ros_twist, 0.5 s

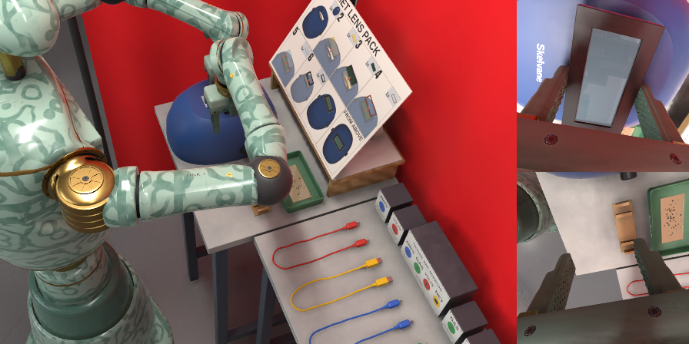R 428 -115 1111, 0 0 -100, 97 -26 0, 61. L 522 33 1030, 0 0 -100, 97 -25 0, 66. Base. Camera -110 -893 2249, 36 45 -81, 81 -58 4

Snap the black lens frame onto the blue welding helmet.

right_twist: {linear: {x: 0.000, y: 0.000, z: 0.000}, angular: {x: 0.00, y: 0.00, z: 0.00}}
right_gripper: {position: 0.061}
left_twist: {linear: {x: 0.001, y: 0.000, z: 0.025}, angular: {x: 0.00, y: 0.00, z: 0.00}}
left_gripper: {position: 0.056}
cmd_vel: {linear: {x: 0.000, y: 0.000}, angular: {z: 0.000}}
